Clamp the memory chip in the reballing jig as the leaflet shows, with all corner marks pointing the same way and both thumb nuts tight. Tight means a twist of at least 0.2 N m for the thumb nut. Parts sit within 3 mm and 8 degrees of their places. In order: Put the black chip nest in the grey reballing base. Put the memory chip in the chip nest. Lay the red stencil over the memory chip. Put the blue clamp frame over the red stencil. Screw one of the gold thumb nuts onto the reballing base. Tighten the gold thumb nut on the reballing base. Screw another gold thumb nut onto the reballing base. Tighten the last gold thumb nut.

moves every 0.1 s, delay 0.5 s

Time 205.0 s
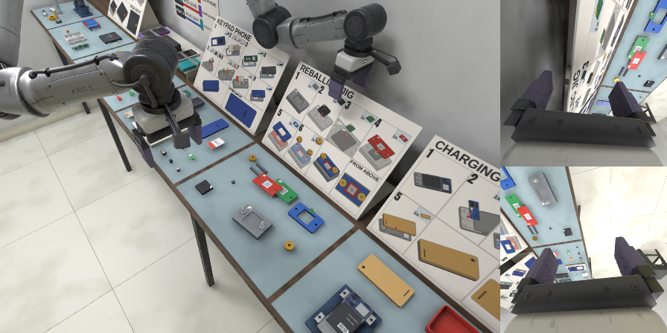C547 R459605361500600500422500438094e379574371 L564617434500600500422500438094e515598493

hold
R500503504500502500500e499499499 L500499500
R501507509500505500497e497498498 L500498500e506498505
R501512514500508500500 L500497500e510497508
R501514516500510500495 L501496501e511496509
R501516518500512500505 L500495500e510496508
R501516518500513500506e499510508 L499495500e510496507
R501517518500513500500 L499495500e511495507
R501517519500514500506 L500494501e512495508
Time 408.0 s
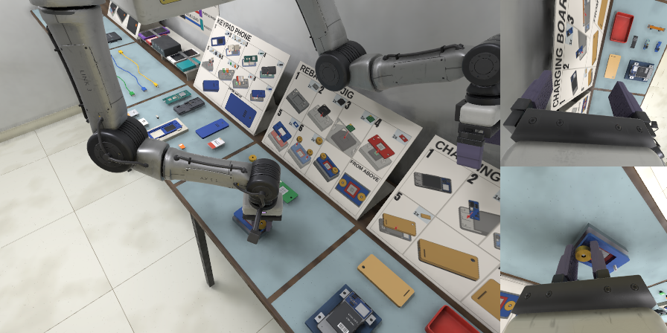C547 R505674361500600500400500504024e426611373 L612603357523593471421500438094e555596429

hold
R500504500500502500500
hold
R500504500500502500500
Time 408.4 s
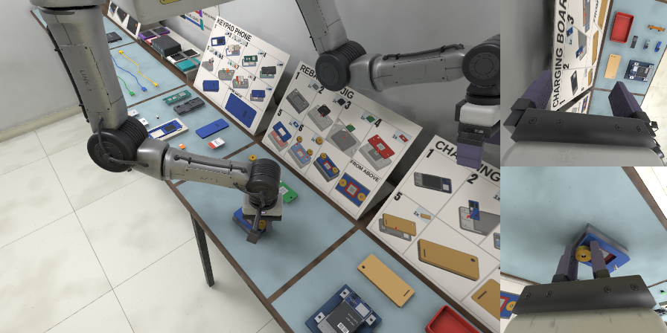C547 R505674361500600500400500506024e426611374 L612603357523593471421500438094e555596429

R500504500500502500500
hold
R500504500500502500500
hold
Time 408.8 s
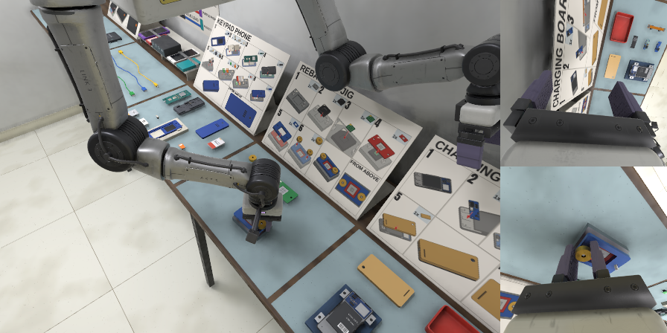C547 R505674361500600500400500507024e426611374 L612603357523593471421500438094e555596429

R500504500500503500500
hold
hold
R500504501500502500500
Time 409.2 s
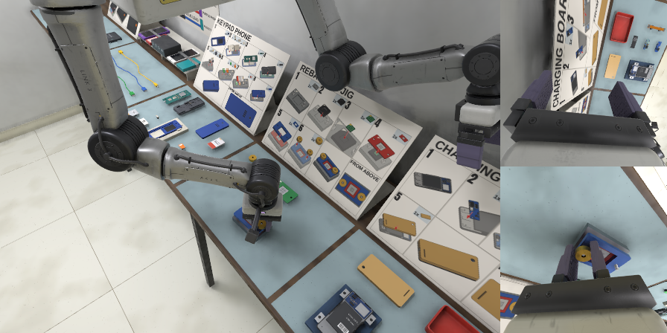C547 R505674361500600500400500508024e426611374 L612603357523593471421500438094e555596429

hold
R500504501500502500500
R500500500500500500500
hold
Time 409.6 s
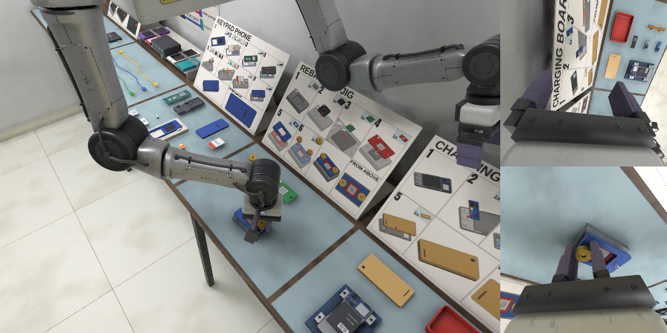C547 R505674361500600500401500510024e426611375 L612603357523593471421500438094e555596429

hold
hold
hold
R500501500
R500502500
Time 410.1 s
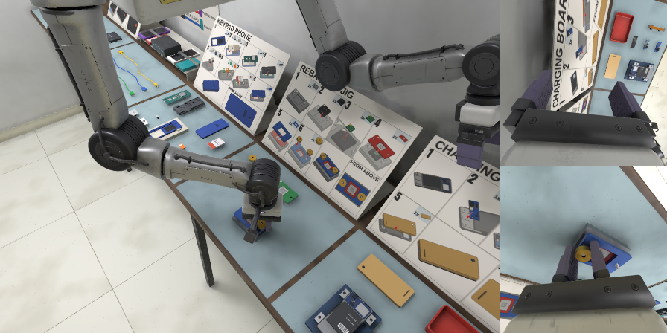C547 R505674361500600500401500511024e426611375 L612603357523593471421500438094e555596429

R500503500
R501504500
hold
R501504500500501500500
R501504500500502500500
hold
R501504500500503500500
hold
